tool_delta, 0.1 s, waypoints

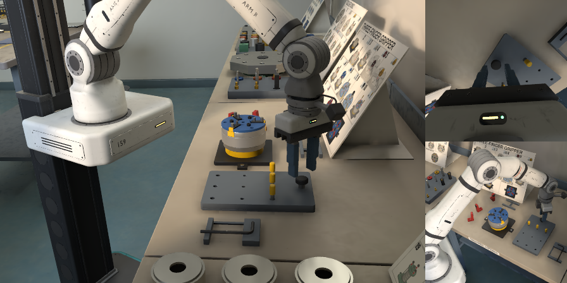R 162 405 803, -1 100 0, -85 0 -53, 38. Base. Camera 468, -2 39 92, 100 5 0

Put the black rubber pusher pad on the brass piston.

R500500504501501498500 B501500500
